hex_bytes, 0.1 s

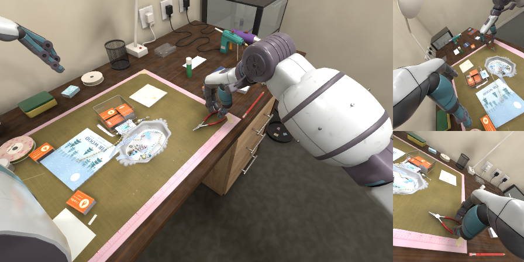R 64 436 481, 0 100 0, -59 0 81, 16, tips 21 38 153, 30 75 155, 6 74 155. L -390 265 400, 0 100 0, -61 0 -79, 119, tips 21 14 152, 30 -130 154, 6 -130 154. Camera 475, 0 74 67, 100 0 0

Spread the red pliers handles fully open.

8067FF80B800800800F057F981C8008007ED8008007EC800800800800800800800000800800800800800800800800800
